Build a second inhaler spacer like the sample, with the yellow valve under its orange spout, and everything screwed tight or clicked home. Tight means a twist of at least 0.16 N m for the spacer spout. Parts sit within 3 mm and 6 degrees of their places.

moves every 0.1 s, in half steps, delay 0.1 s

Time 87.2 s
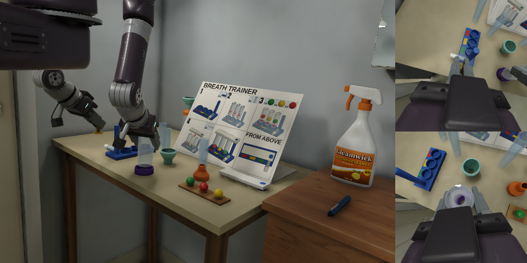C513 R470567474516572568597500478051e464457449 L427559497543567560581500442011e398451456

R496510498
R496514498
R497516500
R497516500
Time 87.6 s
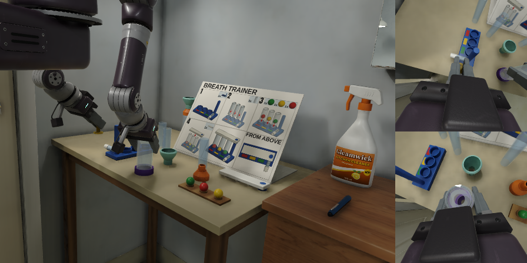C513 R470570474516572568597500477051e464460449 L427559497543567560581500442011e398451456

R499514498
R499510498
R499508496
hold
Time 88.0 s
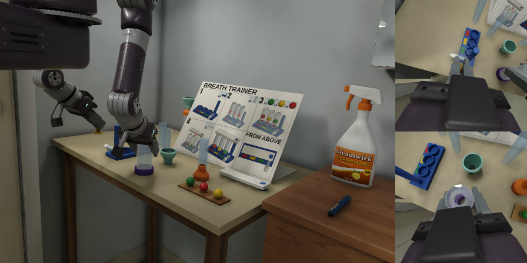C513 R470572474516571568597500477051e464463450 L427559497543567560581500442011e398451456

hold
R499504496
R499500496
R498494497
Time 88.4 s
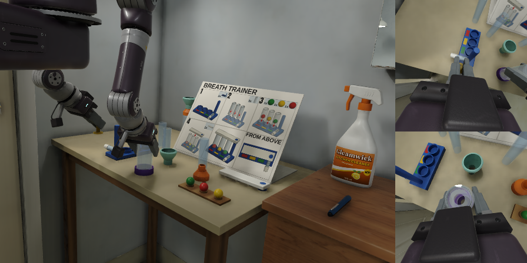C513 R470572474516572568597499477051e464463450 L427559498543567560581500442011e398452456

R498486497
R499482498
R499484498
hold
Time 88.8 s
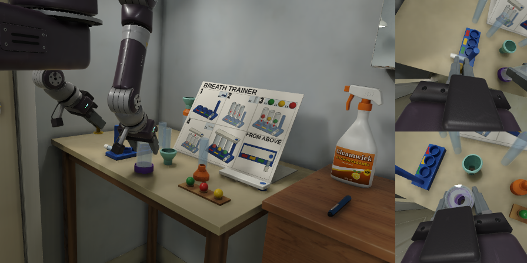C513 R470570474516572567597500478051e464461449 L427559497543567560581500442011e398451456

hold
hold
R493494501500498500500
R484490505500496500500
R465490517502490499500
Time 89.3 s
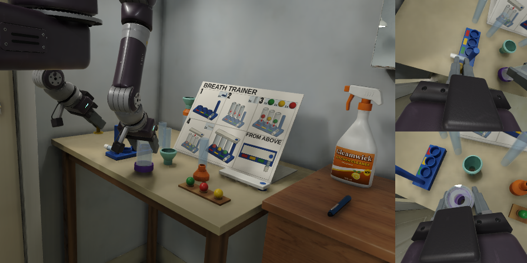C513 R469569474515572568598500478051e463460450 L428559498543567560581500442011e398451456

R450494530502484499500
R445502534500482500500
R450512530500482500500
R466516522501488502500
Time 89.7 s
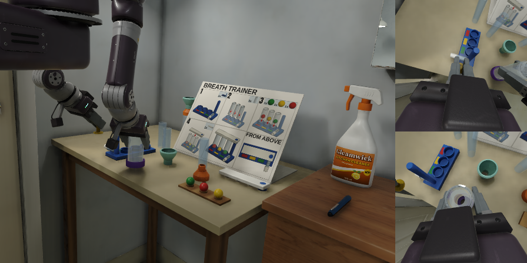C513 R460568480509572569599499487051e456459451 L427559497543567560581500442011e398451456

R485514510
R494508502500498500500
R498504497500498500523
R499502498
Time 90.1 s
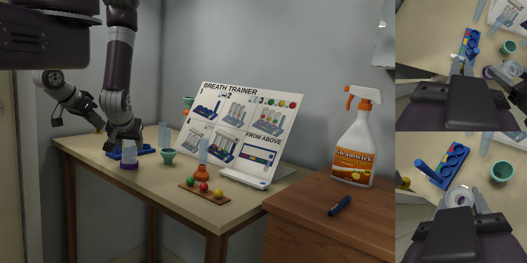C513 R456572483505572570600500493051e453462451 L427559498543567560581500442011e398451456

hold
R499498498
hold
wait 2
R498494491 L507488492500502500500
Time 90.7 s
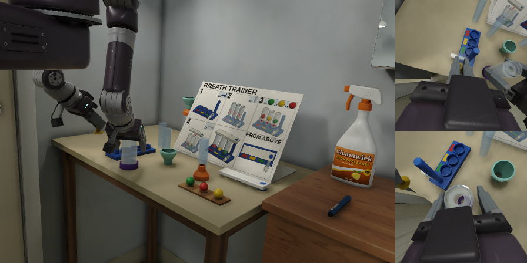C513 R456572483504572570600500494074e454462451 L427559498543567560581500442011e398451456

R498486481 L516476482500506500500
R498476466 L534460468500510500500
R500470452500500500503 L548448457500516500500
R505470439497504500500 L565444451500520500500
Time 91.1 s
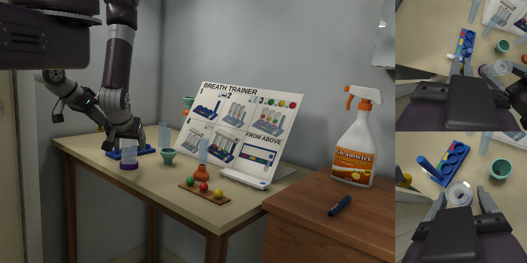C513 R455569479504572569600500494074e454460451 L431554494546567559579500439011e400447454

R516472434492506499493 L578450451500522500500
R543486438482512499500 L582468455500522500500
R569504445471520502500 L576488460499520498500
R594514461464526503500 L559502471499516498500
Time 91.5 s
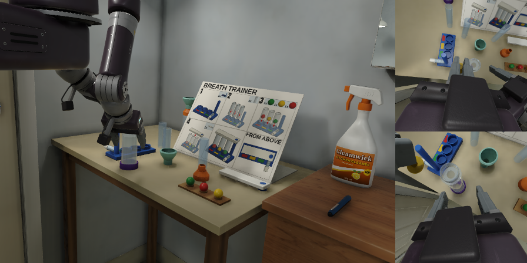C513 R460564466508577564599499489070e458454449 L446545484553567551569501428011e406438445

R613516474458528505500 L542510482500510500500
R621512488455528508500 L521512488
R620506497456526509503 L506510495
R594500502465520510500 L499504498
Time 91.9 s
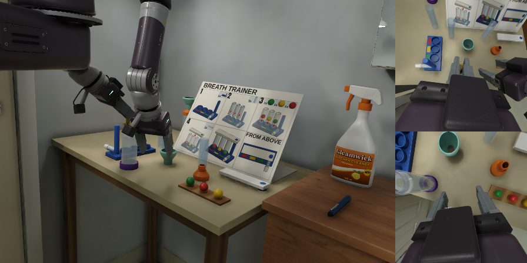C513 R482568461513592538596498471070e476446445 L456547480557567547563500423011e411440442

R566498506475512510495 L497502500
R552496507479508509500
R552496507481508508500
R557502508481508508500 L499500498
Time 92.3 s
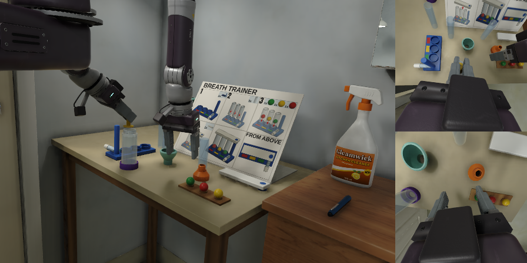C513 R498569462508598517592499462068e487443441 L456548480557567547563500423011e411441442

R564510510479508512500
R555512508483508511500
R531514504489506506500
R511512501
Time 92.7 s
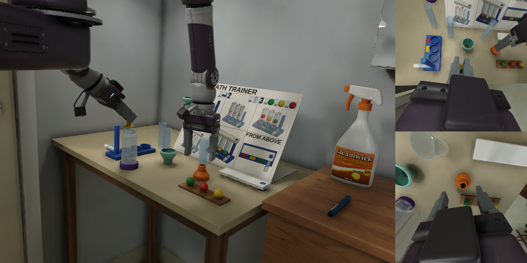C513 R510570464502600504590500457068e493449439 L457548480557567547563500423011e411442442

R500508500
hold
R497500500500500500500
hold
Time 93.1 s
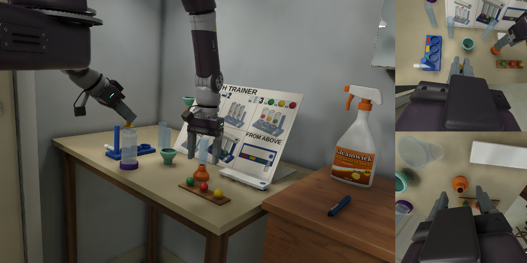C513 R512573464500600500590500455068e494452439 L456548480557567547563500423011e411442442

hold
R498500497
R496508498
R496518501
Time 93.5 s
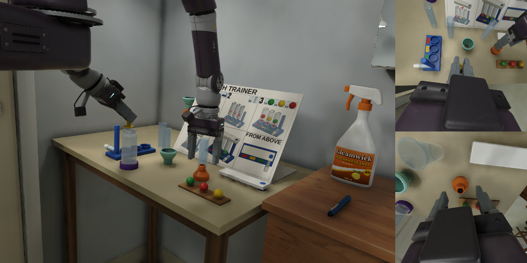C513 R513573464500600500590500455068e494453439 L457548480557567547563500423011e411442442

R498532501500498500500 L498500501
R498542501 L500502503500500497500
R497542500 L500506500
R497536500500498497500 L500508497
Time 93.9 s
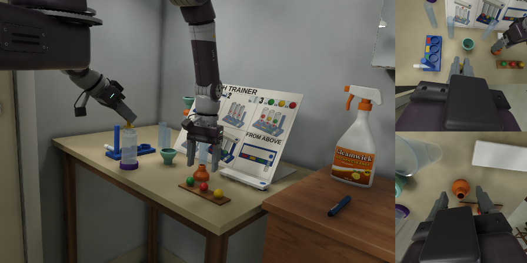C513 R512580465500600500590500456068e494460440 L457548480558567547563500423011e411442443

R497522500 L498508497
R496510501502500499460 L496508498
R497502500500500500460 L496510498
R497500500500500500460 L498512497
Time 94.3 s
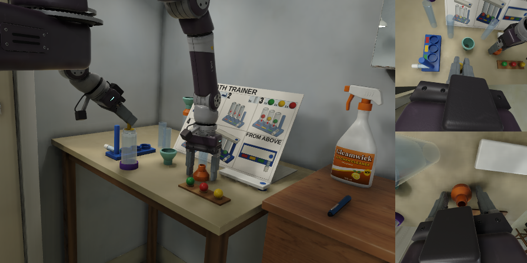C513 R512586465500600500590500457057e494465440 L457551480558567547563500423011e411445443

R499498498500500500490 L499508498
R499498498500500500490 L500504500
R499498498502500499490
hold
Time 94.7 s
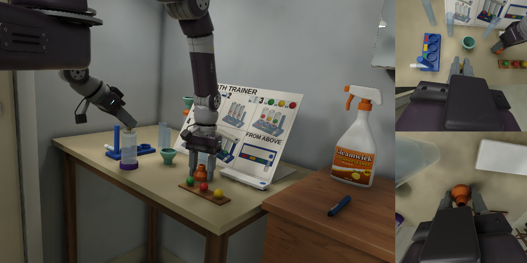C513 R512586465500600500590500457046e494466440 L457553480558567547563500423011e412447443

R497498500500500500500 L498498497
hold
hold
hold
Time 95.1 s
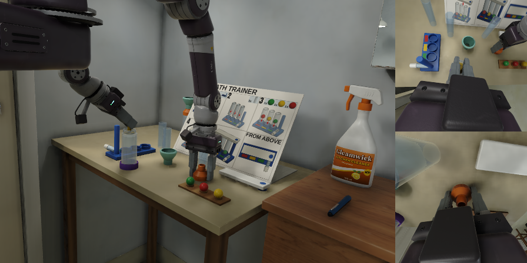C513 R512586465500600500590500457046e494466440 L457553480558567547563500423011e412447443

R499492498 L499498498500500500540
R496484498500496500500 L499500498500500500540
R490470500500482500500 L497500500500500500540
R480458503500466500500 L497500500500500500529
R465448507500442500500 L497502500503500498500
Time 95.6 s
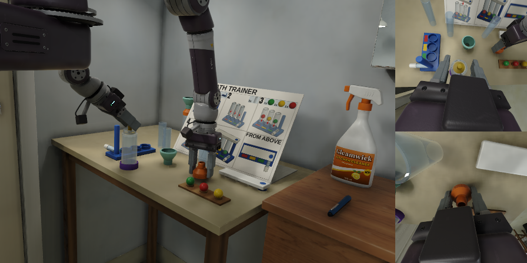C513 R512584465500600500591500459046e493463440 L457553480558567547563500423051e412447443

R452444513500420500500 L497510500507500492500
R444444514498406501500 L501520502512500486500
R442446510497400500500 L504530505517500479500
R442446510498396501500 L508536504521500475500
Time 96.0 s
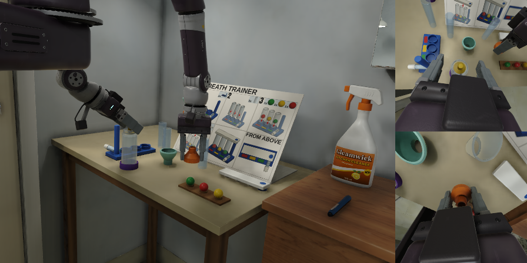C513 R503572468500600500599499515046e488451443 L458556481561561550563500423080e412452444

R440446512498396501500 L507540502522500473500
R437448514500396500500 L506540501520500474500
R436450515500396500500 L501536502520500477500
R434452517498396501500 L500526500515500483500
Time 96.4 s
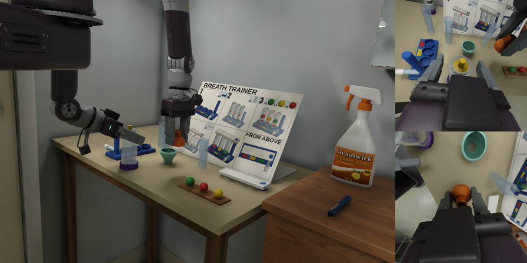C513 R490561471501600500561499580046e478439445 L460565482571542557563500423080e412472443

R432456518498398501500 L497516500508500488460
R432458518498398501500 L497506500505500493460
R433460515498396501500 L497502500503500498460
R432464514500396500500 L498500497500500500490
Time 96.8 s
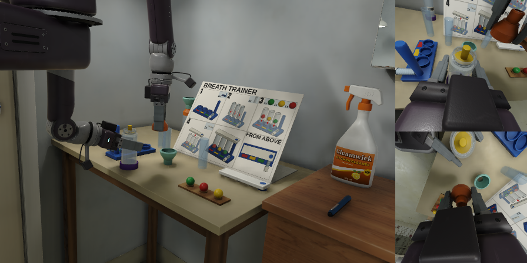C513 R478553474501600500498500600046e468431445 L460569482574531560563499422057e410483442

R430468515500398500500 L498500497500500500490
R432474511498404501500 L498500497500500500490
R438480506500414503500
R453488505500434503500
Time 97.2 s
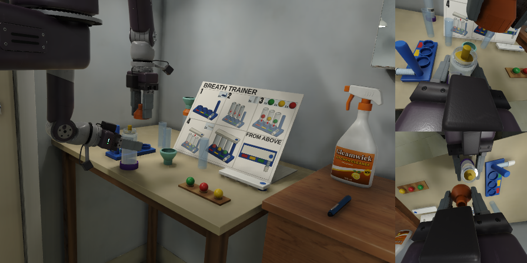C513 R462545478501600500423501564046e457426445 L460569482574530560563499423051e410483442

R468498502500454500500
R483504501500476500500
R492508499
R498506497
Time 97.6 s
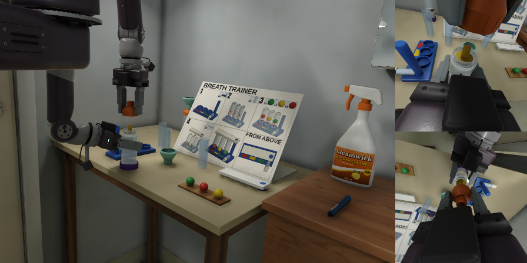C513 R455544479501600500405501532046e452426445 L460569482574530560563499423051e410483442

R500504497
hold
hold
hold
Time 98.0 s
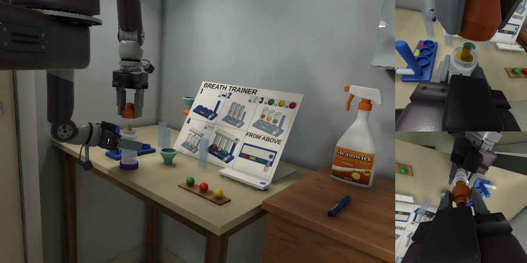C513 R455546479500600500405500532046e452427446 L460569482574530560563499423051e410483442

R500502500
R500508500
R499518498
R498524497
R500528497
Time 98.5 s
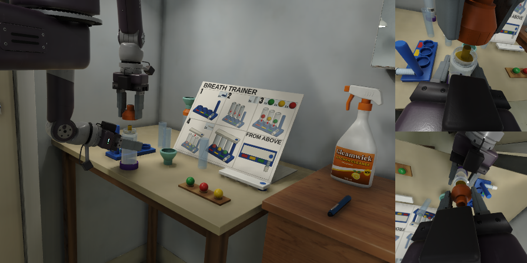C513 R455548479500600500405500532046e452428447 L460569482574530560563499423051e410483442

R500528497
R500524497
R500516497
R500512497
